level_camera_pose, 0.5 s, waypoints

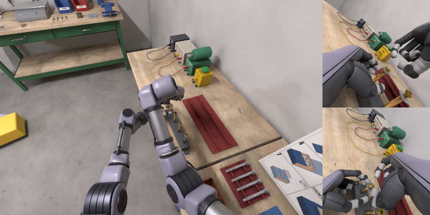R 45 532 454, 1 100 0, 40 0 92, 13, tips 15 27 108, 23 66 109, 5 43 74, -11 40 66, -27 38 60. L 43 588 455, 99 16 2, 2 0 -100, 33, tips 15 -23 124, 23 -71 125, 5 -70 124, -11 -41 63, -27 -38 57. Base. Head -16 52. Camera 1457, 0 78 62, 100 0 0
R511633363501600500540500592013t500500500i500500500m500500500r500500500l500500500 L511647364599516502502500400033t500500500i500500500m500500500r500500500l500500500 B500500500 E500500

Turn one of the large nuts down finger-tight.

R511630364500600500482500598013t500499500i500501500 L511647364599516502502500400031t500499501i500501500m500501500r500501504l500501502
